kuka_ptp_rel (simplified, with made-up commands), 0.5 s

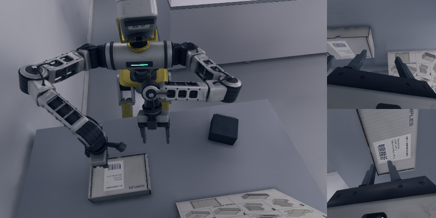R joints 116 28 -115 85 -66 81 -45, 498 -135 135, 1 0 -100, 100 9 1, 34. L joints 102 25 -82 111 78 -100 74, 444 63 184, 44 7 -89, 13 98 15, 81. Torso joints 291. Base. Camera 792 63 887, -57 4 -82, 5 100 1

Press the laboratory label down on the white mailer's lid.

R: PTP_REL {A1 7.65, A2 18.37, A3 -2.72, A4 11.10, A5 -5.11, A6 0.91, A7 -6.29}
R: GRIP(64.9)
L: PTP_REL {A1 -1.09, A2 3.67, A3 2.43, A4 0.30, A5 2.01, A6 0.68, A7 5.78}
L: GRIP(80.4)
